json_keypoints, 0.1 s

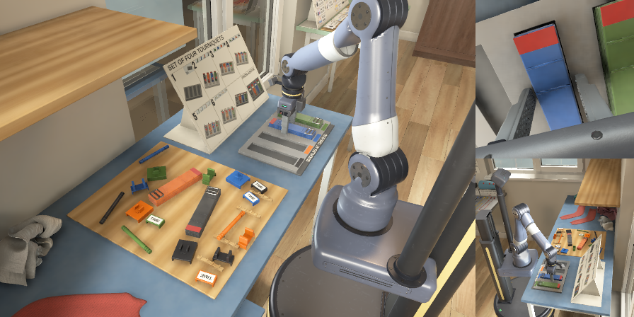R 349 -240 26, 0 0 -100, -15 -99 0, 49. Base. Camera 138 769 698, 28 -73 -63, -93 -37 0
{"arm": {"points": [348.4, -239.5, 146.0, 354.1, -205.6, 26.0, 343.7, -273.6, 26.0]}, "base": [0.0, 0.0, 0.000]}

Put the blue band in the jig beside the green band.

{"arm": {"points": [348.5, -239.1, 149.7, 354.4, -205.6, 29.6, 344.0, -273.7, 29.8]}, "base": [0.2, 0.2, 0.000]}
